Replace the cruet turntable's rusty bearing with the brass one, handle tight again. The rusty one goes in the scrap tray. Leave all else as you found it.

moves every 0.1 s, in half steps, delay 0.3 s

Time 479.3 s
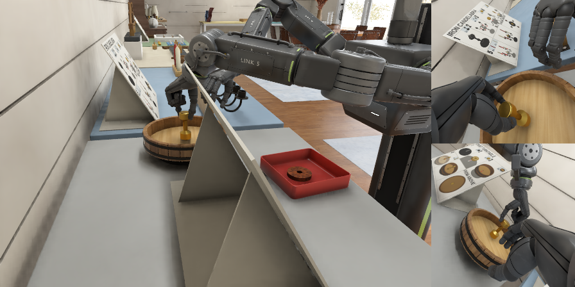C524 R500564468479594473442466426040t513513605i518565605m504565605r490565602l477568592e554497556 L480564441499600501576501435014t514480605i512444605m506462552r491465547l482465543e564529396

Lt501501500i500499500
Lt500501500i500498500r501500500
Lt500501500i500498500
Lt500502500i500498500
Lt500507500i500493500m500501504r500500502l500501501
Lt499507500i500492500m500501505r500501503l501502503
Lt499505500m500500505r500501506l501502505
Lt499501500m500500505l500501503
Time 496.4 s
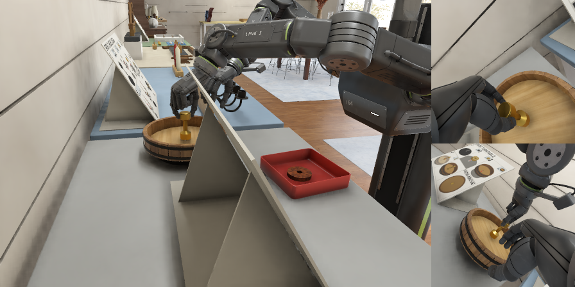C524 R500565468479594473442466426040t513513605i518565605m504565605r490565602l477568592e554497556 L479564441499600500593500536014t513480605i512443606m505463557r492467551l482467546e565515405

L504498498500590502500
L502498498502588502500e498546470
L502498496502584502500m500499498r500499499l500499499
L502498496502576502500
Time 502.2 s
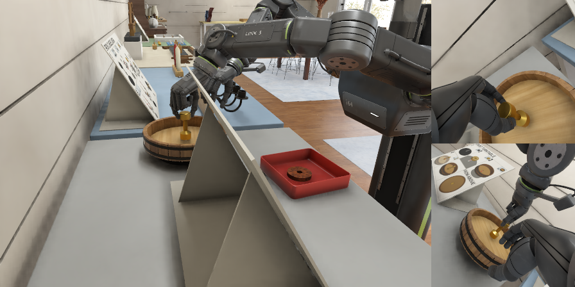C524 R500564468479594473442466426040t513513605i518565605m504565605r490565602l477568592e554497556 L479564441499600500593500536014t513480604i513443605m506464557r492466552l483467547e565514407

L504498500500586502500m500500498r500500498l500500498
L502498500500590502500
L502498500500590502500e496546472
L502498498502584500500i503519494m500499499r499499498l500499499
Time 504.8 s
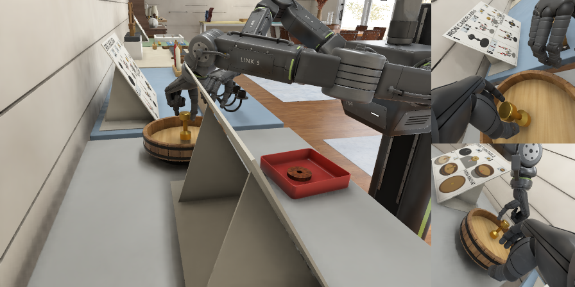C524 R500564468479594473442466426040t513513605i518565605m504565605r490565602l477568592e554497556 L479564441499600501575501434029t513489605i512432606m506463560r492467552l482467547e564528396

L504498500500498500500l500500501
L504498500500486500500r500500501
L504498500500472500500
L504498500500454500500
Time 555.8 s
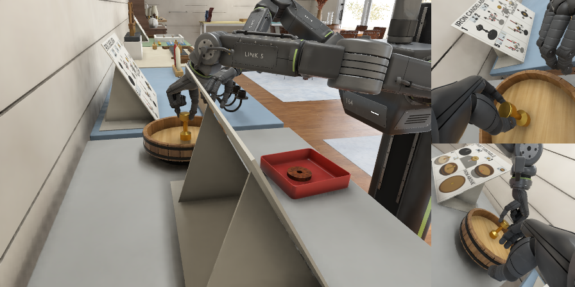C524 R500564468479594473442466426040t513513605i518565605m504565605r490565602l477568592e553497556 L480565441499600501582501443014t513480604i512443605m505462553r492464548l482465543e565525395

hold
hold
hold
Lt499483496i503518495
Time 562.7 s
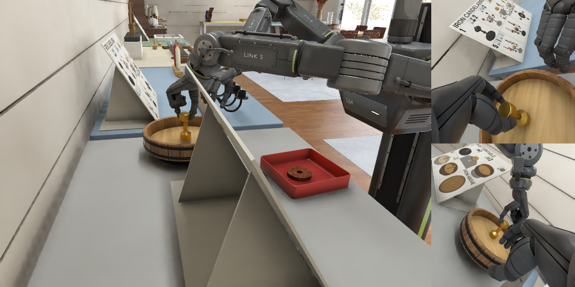C524 R500565468479594473442466426040t513513605i518565605m504565605r490565602l477568592e553497556 L480565441499600500579501439014t514480604i512443605m505462553r492464547l482465543e565525395

Lt498482495
hold
hold
Lt499488497i502512497
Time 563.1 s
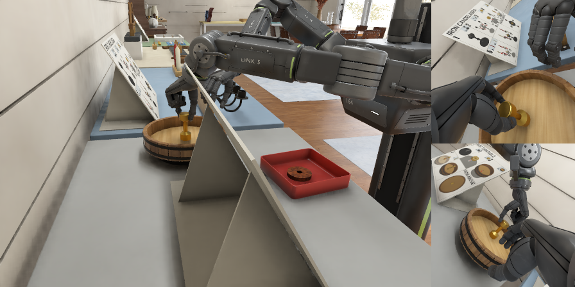C524 R500565468479594473442466426040t513513605i518565605m504565605r490565602l477568592e553497556 L480565441500600501576501435014t514480604i512443605m505462553r492464547l482465543e565527395

Lt500497500i500503500
Lt501501500i500499500
Lt500502500i500499500
L502498500t500502500i500499500
L502498500t500502500i500498500
Lt500506500i500493500m500501502r500500501l500501501
Lt500507500i501492500m500501506r500503503l501502502
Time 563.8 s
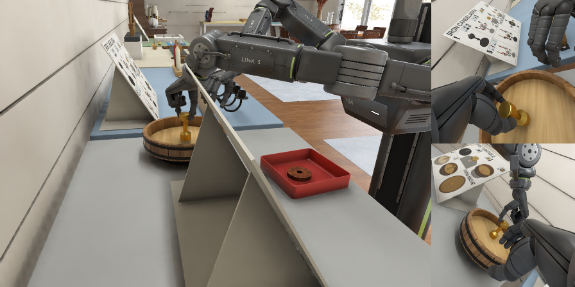C524 R500564468479594473442466426040t513513605i518565605m504565605r490565602l477568592e553497556 L480565441499600501576501435018t513482605i512440606m505462553r492464547l482465543e565527395

Lm500502506r500502505l500502504
Lm500500505r500501503l500501503
Lm500500504r500500502
Lm500499503r500499503l500500503
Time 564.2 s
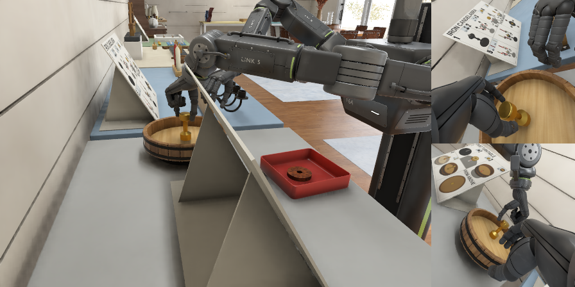C524 R500564468479594473442466426040t513513605i518565605m504565605r490565602l477568592e553497556 L480565441499600501576501435027t513488605i513433606m505464558r492467550l482467545e564527396

Lr500500504
Ll500500503
L504500500500496500500m500500501
L504500500500484500500
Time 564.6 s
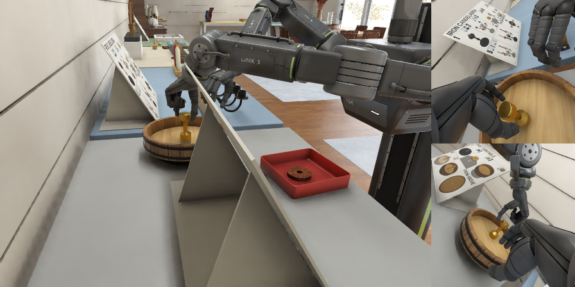C524 R500564468479594473442466426040t513513605i518565605m504565605r490565602l477568592e553497556 L480565441499600501576501435029t513489605i513432606m505463562r492466554l482467549e564527396

L504500498500468500500
L502498498500450500500
L502500500500434500500e510456504
L502498502500422500500
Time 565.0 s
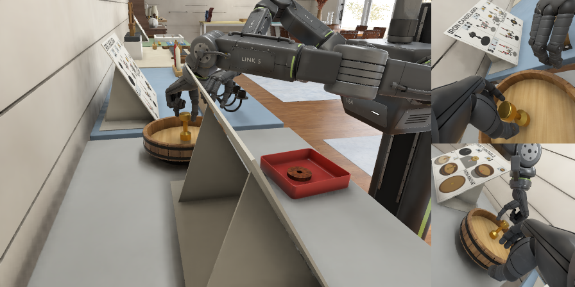C524 R500564468479594473442466426040t513513605i518565605m504565605r490565602l477568592e553497556 L480565441500600501580501441029t513489605i513432606m505463562r492466555l482467550e565526395

L502498502500416500500
L502496500500412500500
L502498498500410502500e496458556
L502496498500414502500
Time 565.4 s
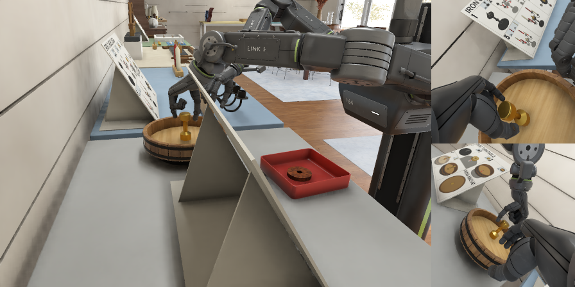C524 R500564468479594473442466426040t513513605i518565605m504565605r490565602l477568592e553497556 L480565441500600501597500477029t513489605i513432606m505463563r492466555l482467550e567518396

L502496498500422502500
L502494500500434500500
L502496500498448500500
L504498500498468500500
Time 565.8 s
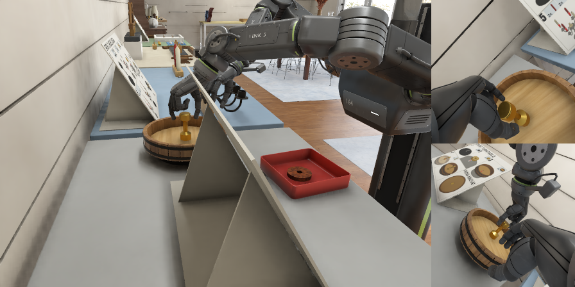C524 R500564468479594473442466426040t513513605i518565605m504565605r490565602l477568592e554497556 L479565441499600501597500525029t513489605i513432606m505463563r492466555l482467550e566512404

hold
L504498498500494500500
hold
hold
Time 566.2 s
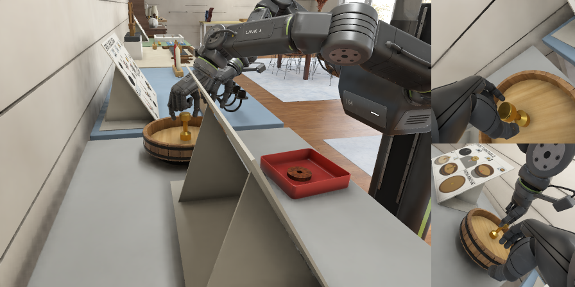C524 R500564468479594473442466426040t513513605i518565605m504565605r490565602l477568592e554497556 L479565441499600500589501546029t513489605i513432606m505463563r492466555l482467550e565512410

Lt500499500i500501500
Lt500495500i500505500
hold
Lt499495500i499505500
Lt499496500i499507500
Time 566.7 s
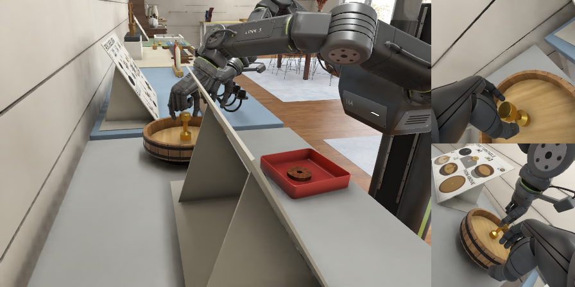C524 R500564468479594473442466426040t513513605i518565605m504565605r490565602l477568592e554497556 L479565441499600500588500547027t513488605i513433606m505463563r492466555l482467550e565512410

Lt500496500i500507500
Lt500495500i500508500
Lt500495500i500504500
Lt500498500i501506499
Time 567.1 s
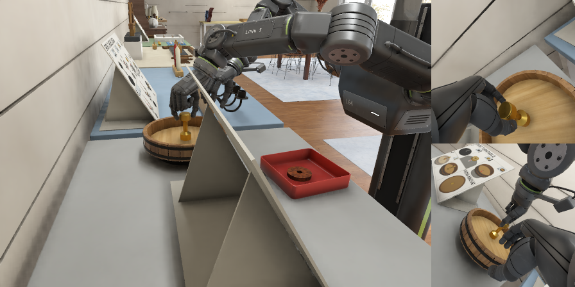C524 R500564468479594473442466426040t513513605i518565605m504565605r490565602l477568592e554497556 L479565441499600500588500547018t513483605i512441606m505463563r492466555l482467550e565512410

Lt501491498i502512497m500500499r500500499l500500499
Lt501485496i503518494m500500497r500500497l501500498
Lt501481495i503521493
Li503520493m500500497l501500498
L504498500500506500500m500500497r500500498l500500498
L502500500500514500500t502482495r500500498l500500498
L502500500500524500500m500500497r500500498l500500498
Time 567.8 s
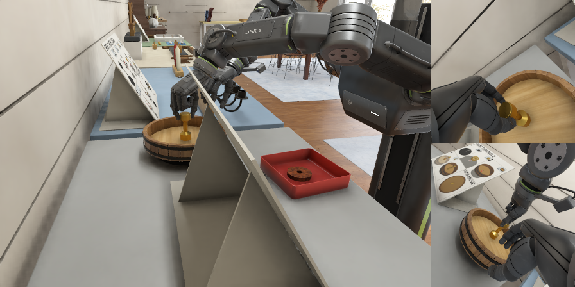C524 R500565468479594473442466426040t513513605i518565605m504565605r490565602l477568592e554497556 L479565441499600500588500547014t512480605i512444606m506463559r492466553l483467548e565512410

L502500500500532500500
L502500500500540500500m500500497r500500498l500500498e506502470
L504500500500548502500
L504500500500552502500
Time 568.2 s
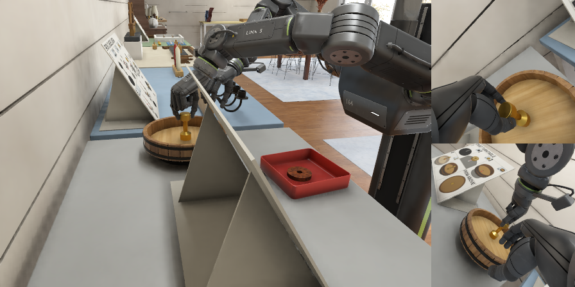C524 R500564468479594473442466426040t513513605i518565605m504565605r490565602l477568592e554497556 L479565441499600500593500537014t513480605i512444606m506463556r492467550l482467546e565512408

L504500500500556500500m500499498r500499499l500499499
L502498500500558500500
L502498500500562500500
L502498498502562500500r499499499l500499499
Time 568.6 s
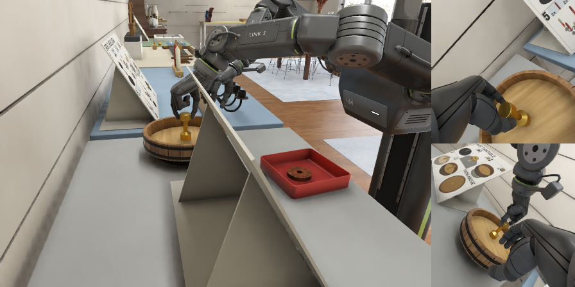C524 R500565468479594473442466426040t513513605i518565605m504565605r490565602l477568592e553497556 L479565441499600500600501510014t513480605i512444606m506463554r492466549l482467544e566513401

L502498500502560500500
L504498498502558500500
L504498500500556502500
L504498498500552502500
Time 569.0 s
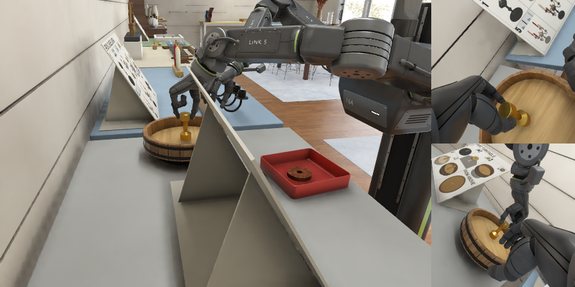C524 R500564467479594473442466426040t513513605i518565605m504565605r490565602l477568592e553497556 L479565441500600500597500475015t514480605i512444606m506462552r492465548l482465543e566519396

L504498498500548502500t500482495r500499499
L504498498500542500500e490522512
L504498500500534500500
L504498500500524500500
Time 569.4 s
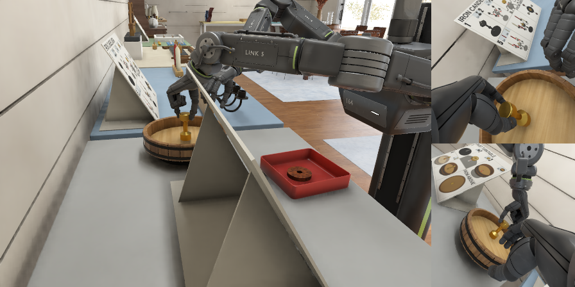C524 R500565468479594473442466426040t513513605i518565605m504565605r490565602l477568592e553497556 L479565441499600500585501448014t514480605i512444606m506462552r491465547l482465543e565525394

hold
hold
hold
hold
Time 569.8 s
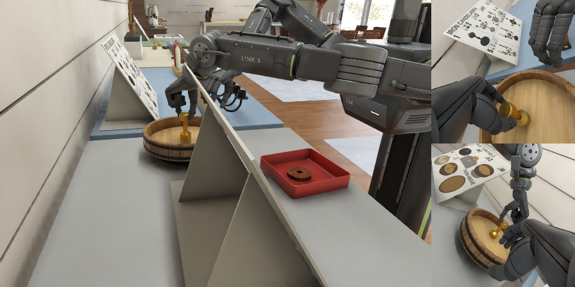C524 R500564468479594473442466426040t513513605i518565605m504565605r490565602l477568592e553497556 L479565441500600501576501434014t514480605i512444606m506462552r491464547l482465543e564526396

Lt499484495i503518494
Lt499493498i501508498
Lt500501500i500499500
L504498498
Lt500502500i500499500
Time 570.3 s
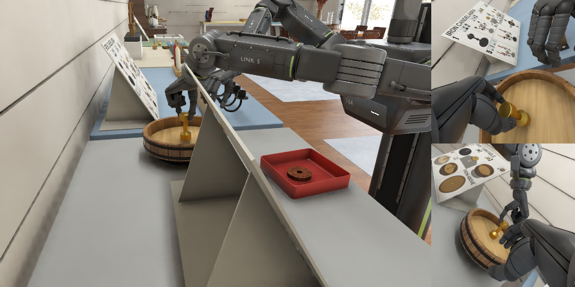C524 R500564468479594473442466426040t513513605i518565605m504565605r490565602l477568592e553497556 L480565441500600501575501434017t513482605i512441606m506462552r491464547l482465543e564526396

Lt500502500i500499500
Lt500504500i500497500
Lt500508500i501490499m500501504r500500503l500500502
Lt500506500m500502506r500501503l500501503
Li500495500m500501506r500502506l501502505
Li500499500m500500505r500500503l500501503
L502500500m500499504r500500503l500500503
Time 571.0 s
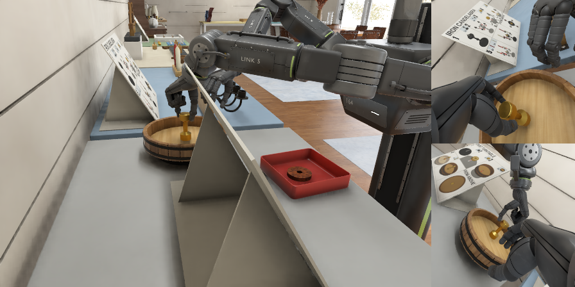C524 R500564468479594473442466426040t513513605i518565605m504565605r490565602l477568592e553497556 L480565441500600501575501434027t513488605i513433605m506464556r492465549l482466544e564526396

Lt499500500l500500501
L502500500500490500500r500500502l500500501
L504500500500476500500l500500501
L504498500500456500500
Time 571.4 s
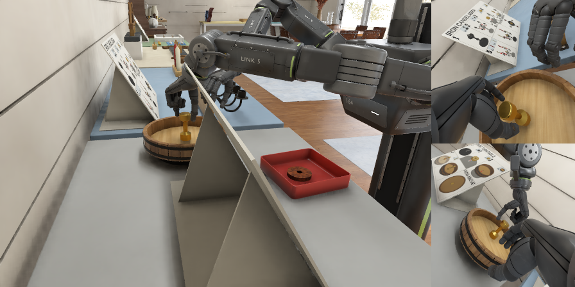C524 R500564468479594473442466426040t513513605i518565605m504565605r490565602l477568592e553497556 L480565441500600500575501434029t513490605i513432605m506463561r492465553l482467548e564527396

L504496500500440500500r500501501l501501501
L502496498500428502500r500501501e510452508
L502498500500418502500
L502498500500412502500
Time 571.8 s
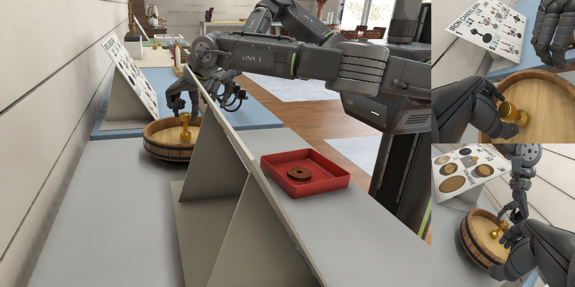C524 R500564468479594473442466426040t513513605i518565605m504565605r490565602l477568592e553497556 L480565441500600500585500447029t512489605i513432605m506463562r492465554l482467549e566523395

L504498500502410502500
L502498500502412502500e492464558
L502498498500416500500
L500498498500428500500
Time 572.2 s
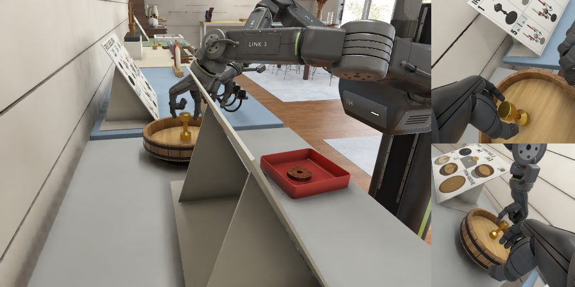C524 R500564468479594473442466426040t513513605i518565605m504565605r490565602l477568592e554497556 L480565441500600500599500490029t512489605i513432605m506463562r492466555l483468550e567515399

L502498500500440500500
L502498500498458500500
hold
hold
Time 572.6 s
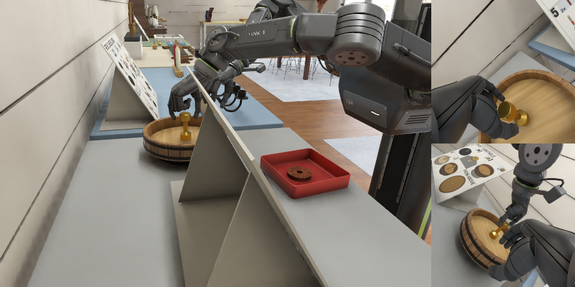C524 R500564468479594473442466426040t513513605i518565605m504565605r490565602l477568592e554497556 L479565441499600501594500534029t512489605i513432605m506463562r492466555l483468550e565512408

hold
hold
Lt500499500i500501500
Lt500495500i500505500
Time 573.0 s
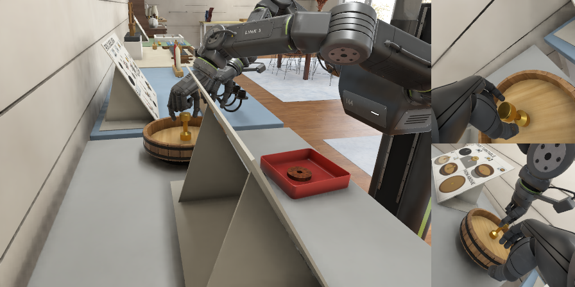C524 R500564468479594473442466426040t513513605i518565605m504565605r490565602l477568592e554497556 L479565441499600500588500547029t512489605i513432605m506463562r492466555l483468550e565512411

hold
Lt500495500i500505500
Lt500496500i500505500
Lt500496500i500505500
Lt500496500i500505500
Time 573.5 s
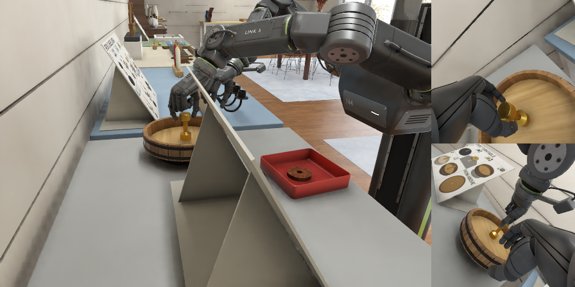C524 R500564468479594473442466426040t513513605i518565605m504565605r490565602l477568592e554497556 L479565441500600500588500547022t512485605i513437605m506463562r492466555l483468550e565512411

Lt500496500i500505500
Lt500499500i500501500
L504498500500506502500t501493498i501507498r500500499
L504498500500514502500t501486496i502514496m500500497r500500498l500500498
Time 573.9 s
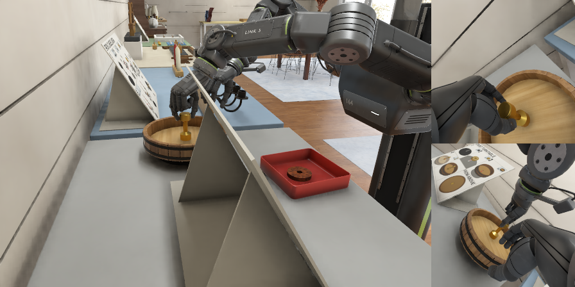C524 R500564468479594473442466426040t513513605i518565605m504565605r490565602l477568592e554497556 L479565441500600500588500547016t513482605i513442606m506463562r492466555l483468550e565512411

L504498500500524500500t501482495i502518494r500500497
L504498500500532500500l501500498
L504498498502540500500m500500497r500500498l501500498e508504468
L504498498502546500500t500489498i502512497r500500498
L504498498500552500500t500493499i502508499m500500497r500500498l500500498
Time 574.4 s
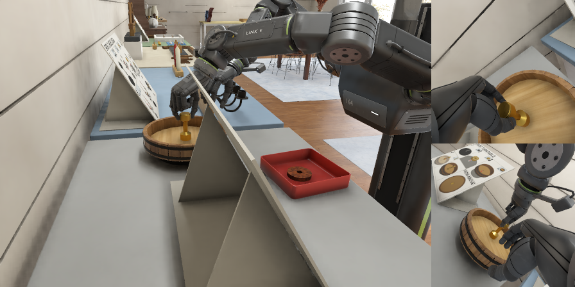C524 R500565468479594473442466426040t513513605i518565605m504565605r490565602l477568592e554497556 L479565441499600500593501537014t513480604i512443605m506463559r492466553l483468548e565512408

L502498498500556500500t499492498i502510498m500500497r500500498l500500498
L502498498500560500500i502509498r500500498
L502498498502560500500t499493499i501509498m500500498r500499498l500499499
L502498498502560502500l500499499
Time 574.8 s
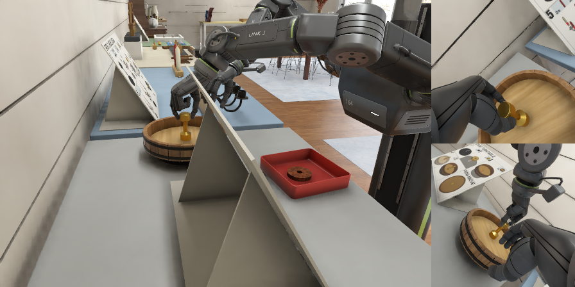C524 R500564468479594473442466426040t513513605i518565605m504565605r490565602l477568592e554497556 L479565441499600500599501514015t514480604i513442605m506463556r492466551l483468546e567513402

L502498498500560502500t499491498i501510497e498534476
L502498498500560502500t499488497i501511497m500499499r500499499l500499499
L502498498500558500500t498486496i502513496
L502498496502552500500t497485496i502515496r500499499
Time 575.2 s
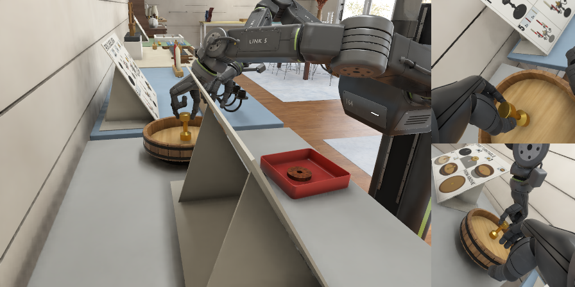C524 R500564468479594473442466426040t513513605i518565605m504565605r490565602l477568592e554497556 L480565441500600500598501480015t514481605i513443605m506463554r492466549l482467544e567518396

L502500498502548500500t497483495i503516495l500499499
L502498498500540500500t496482495i503518495
L504498500500534500500i503518494r499499499
L504498500500524500500t494483495
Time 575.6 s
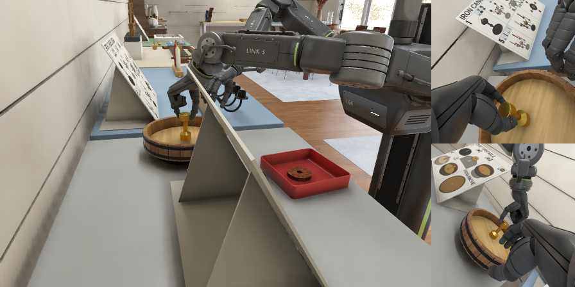C524 R500564468479594473442466426040t513513605i518565605m504565605r490565602l477568592e554497556 L479565441499600500587501451015t516480604i512443605m506462553r492465548l482466543e566524395

L502498500500498500500
L502498498
hold
hold
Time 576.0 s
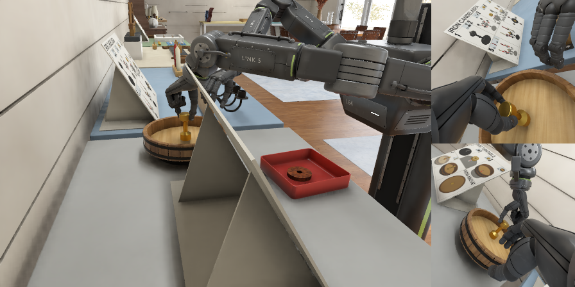C524 R500564468479594473442466426040t513513605i518565605m504565605r490565602l477568592e554497556 L480565441500600501577501437014t516480604i512444605m506462553r491464547l482465543e565527396

hold
Lt495485496i503515495
Lt497494499i501506499
Lt500501500i500499500
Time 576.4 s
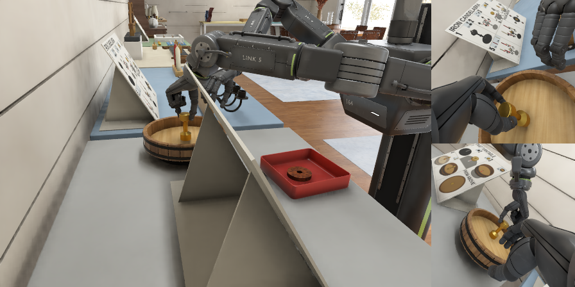C524 R500564468479594473442466426040t513513605i518565605m504565605r490565602l477568592e554497556 L480565441500600501580501440015t515480605i513443605m506462553r491464547l482465543e565526395

Lt500501500
Lt500501500i500499500
Lt500502500i500498500
Lt499504500i500495500
Lt498508500i500491500m500501504r500500503l500501501
Lt498506500i500493500m500500505l500502505
Lt498503500m500500505r500502506l500501503
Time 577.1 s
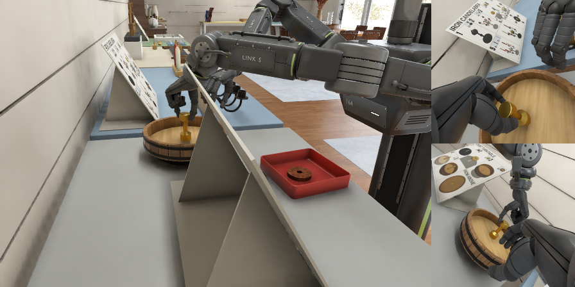C524 R500564468479594473442466426040t513513605i518565605m504565605r490565602l477568592e554497556 L479565441500600500580501440020t515484605i512439605m506462553r491464547l482465543e565526395

Lm499500505r500501503
Lr500500503l501501502
Lm500501503r500500502l501501503
L504498500500496500500m500501502
